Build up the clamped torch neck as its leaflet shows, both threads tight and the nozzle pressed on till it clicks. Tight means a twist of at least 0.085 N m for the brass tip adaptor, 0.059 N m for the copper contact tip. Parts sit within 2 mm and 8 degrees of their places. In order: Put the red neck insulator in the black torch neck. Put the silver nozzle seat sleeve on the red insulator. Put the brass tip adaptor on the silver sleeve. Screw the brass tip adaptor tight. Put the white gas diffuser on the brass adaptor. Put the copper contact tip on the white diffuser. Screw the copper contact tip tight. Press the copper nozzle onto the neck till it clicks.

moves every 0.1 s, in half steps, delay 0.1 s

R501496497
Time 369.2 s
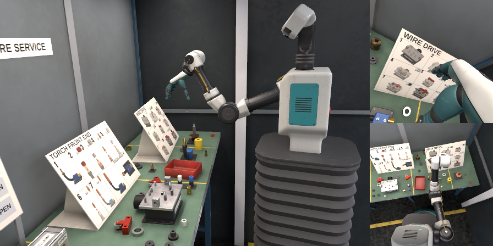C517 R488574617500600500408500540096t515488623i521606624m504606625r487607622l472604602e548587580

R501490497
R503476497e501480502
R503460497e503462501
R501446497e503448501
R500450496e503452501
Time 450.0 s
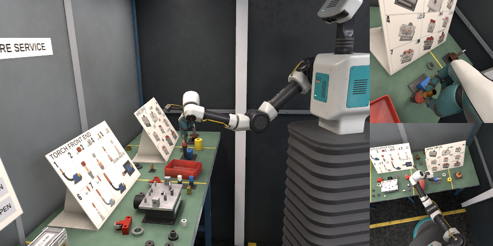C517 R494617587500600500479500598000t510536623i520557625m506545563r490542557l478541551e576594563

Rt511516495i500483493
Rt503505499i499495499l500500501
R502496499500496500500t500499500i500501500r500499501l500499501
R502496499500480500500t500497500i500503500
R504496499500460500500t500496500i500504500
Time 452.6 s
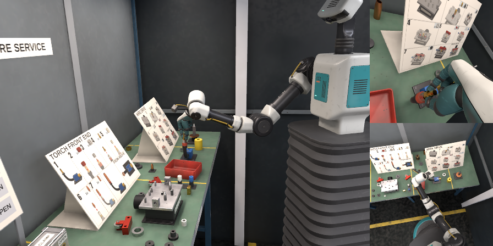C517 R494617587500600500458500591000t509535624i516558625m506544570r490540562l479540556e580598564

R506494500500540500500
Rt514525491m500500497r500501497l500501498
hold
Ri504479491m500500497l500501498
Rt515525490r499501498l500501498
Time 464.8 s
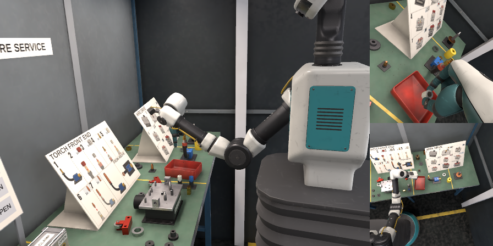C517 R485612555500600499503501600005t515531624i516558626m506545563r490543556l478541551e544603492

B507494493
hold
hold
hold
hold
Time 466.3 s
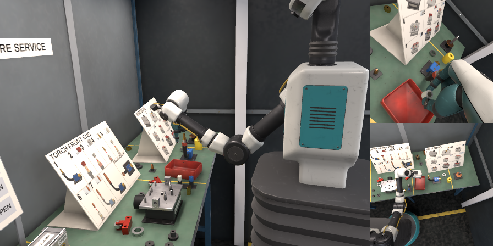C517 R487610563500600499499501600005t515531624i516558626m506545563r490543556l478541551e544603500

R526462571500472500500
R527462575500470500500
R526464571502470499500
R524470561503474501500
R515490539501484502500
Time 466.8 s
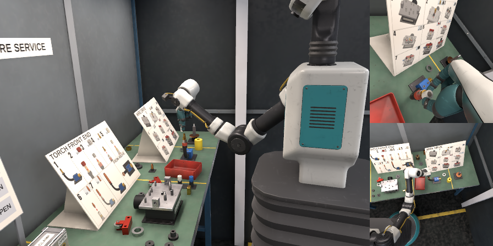C517 R493602583501600499475501597005t515531624i516558626m506545563r490543556l478541551e552599518

R509510518500492500500
R503514503
hold
R501498497501500502500
hold
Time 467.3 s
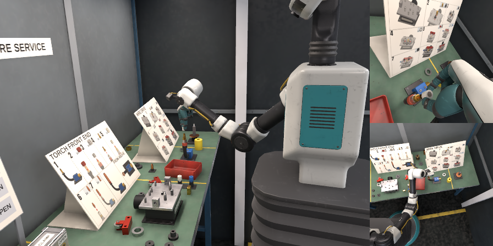C517 R494604587501600499469501595005t516531624i516558626m506545563r490543556l478541551e556599524

hold
R501510497504500500500
R499522498
R501526497504500500500
R502514499
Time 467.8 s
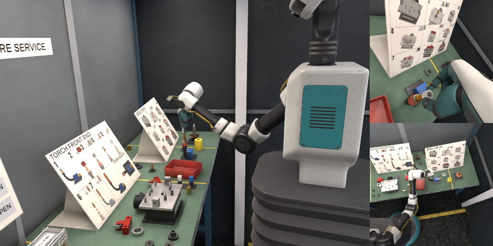C517 R494607587500600501469499595005t516531624i516558626m506545563r490543556l478541551e557600523

R501506497
hold
hold
hold
R500504496
R501512497
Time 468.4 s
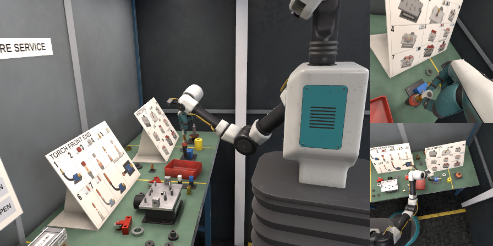C517 R494609587500600502469498595005t516531624i516558626m506545563r490543556l478541551e558602522

R503518497
R501514497
hold
R501500497
hold
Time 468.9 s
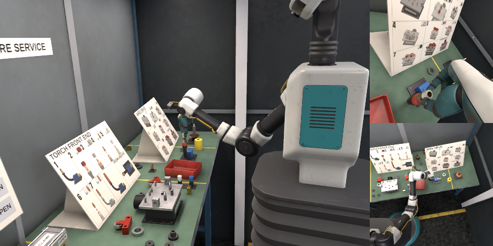C517 R494613587500600502469498595005t516531624i516558626m506545563r490543556l478541551e560603521

hold
Rt500509498i501491497
Rt500503499i500497499
Rt500499500i500501500
R500492496500498500500t500497500i499503500
R500474496t500495500i499505500
R496458495500498500500t500493500i499509500m500500502r500498503l500500503
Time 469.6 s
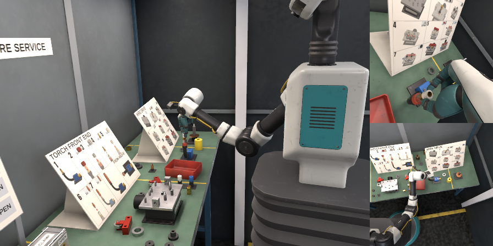C517 R494613587500600502468498595009t515529624i515560626m506545563r490543556l478541551e560603521

R477466490500488500500t500498500i500507500m500499507l500499503
R455488479500478500500i500504500m500499505r500498507l501498506
R438514473500470500500r500500504
R431530471500466500500i500499500m500499504r500500503l500500503
R429542472500462500500r500500502l500500502
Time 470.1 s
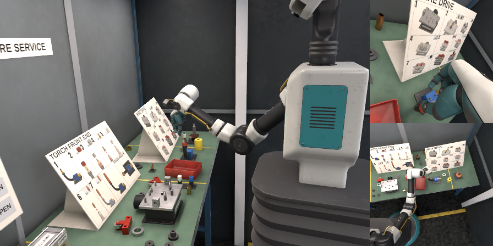C517 R484610583500600502453499588015t515526624i515568626m506543568r490541562l479539557e554600520

R431542471500464500500r500500502l500500502
R431542471498464501500m500500502r500500502
R428542470498464501500m500501502r500500502
R428542470499464503500
R431544471501466502500r500499501
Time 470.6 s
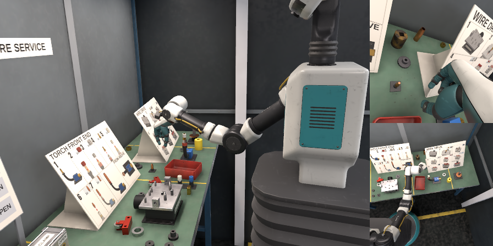C517 R466622577501600500427500569014t515526624i515568626m506543573r490541565l478539559e546597515

R443556475501470502500m500501501
R459566482500478500500
R479560489500488500500
R491544495
R499522498
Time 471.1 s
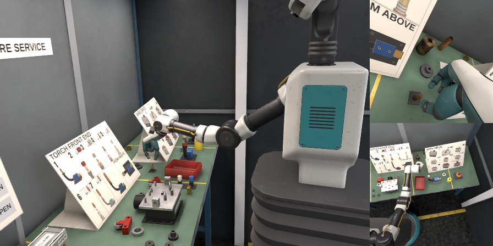C517 R454637572501600500415501553015t515526624i515568626m506544574r490540566l478539559e539592513

R503506497501500502500
hold
hold
hold
R501506497
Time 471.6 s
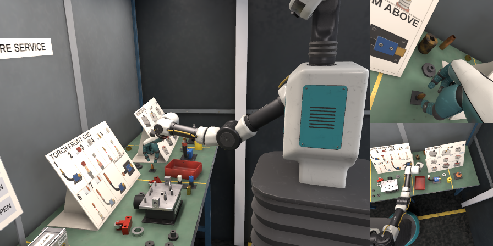C517 R454639572500600500415500553015t515526624i515568626m506544574r490540566l478539559e540592512

R501516497
R501524497
R501524497
R499522498
R499516498
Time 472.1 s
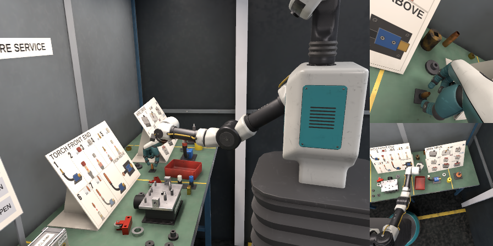C517 R454645572500600500415500553015t515526624i515568626m506544574r490540566l478539559e539592512

R501508497
hold
hold
hold
Rt500505500i500494500
R501498497
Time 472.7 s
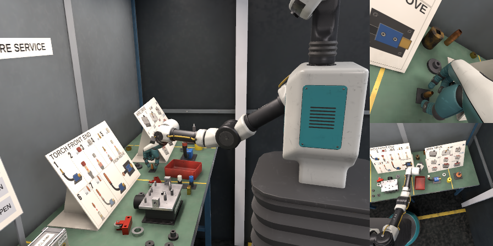C517 R454647572500600500415500553014t515526624i515567626m506544574r490540566l478539559e539592512

R501498497500498500500t499505500i500493500
Rt500504500i501493500
Rt500504500i501493500
Rt500504500i501493500
Rt500501500i500496499
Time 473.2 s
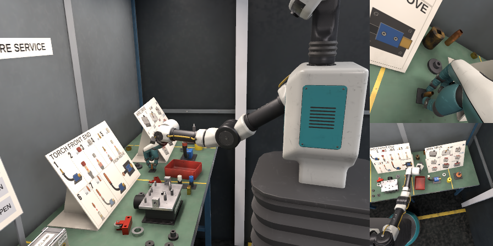C517 R454647572500600500415500552003t515533625i516558626m506544574r490540566l478539559e539591513

R503492497500498500500t500505498i501493497
R503474497t501509497i502490496m500500497r500500497l501500498
R503448497t501513496i502488495
R508418499500496500500m500500497r500500497l501501497
R516400502500490500500m500500497r500500497
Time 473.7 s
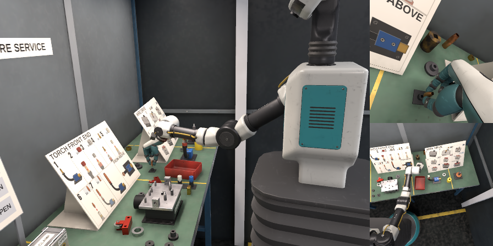C517 R454640572500600500414500551001t515534624i516555626m506544572r490540563l479539557e539592513

R531404507500478500500m500500497l501500498
R544418513500468500500m500500497r500500497l500500498
R552440516500462500500
R554452517500462500500m500500497r500501497l500500498
R555460515499460498500
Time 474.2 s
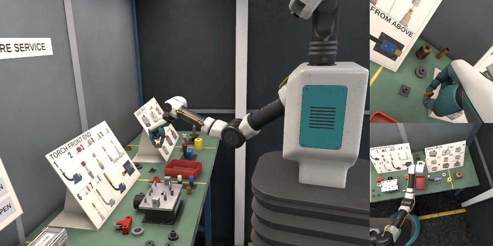C517 R463621576500600501405499530001t515534624i516555625m506544568r490540560l479540554e546593520

R555460515499460498500m500500497r500501498l500501498
R554460517498460501500
R554460517498460501500i502489496m500500497r500501498l500501498
R556460517500458500500
R556458517500458500500
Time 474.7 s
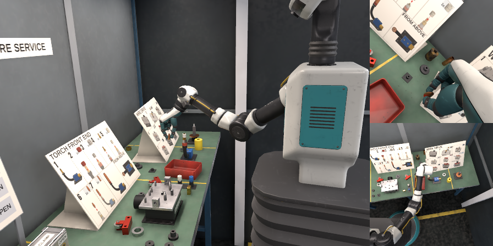C517 R477612581500600501400500495001t515534624i516555625m506544564r490541557l478541552e556591532

R556460517497460499500m500501499r499501499
R554460517497462499500
R553462516500462500500
R548466513500466500500
R535488508499476498500
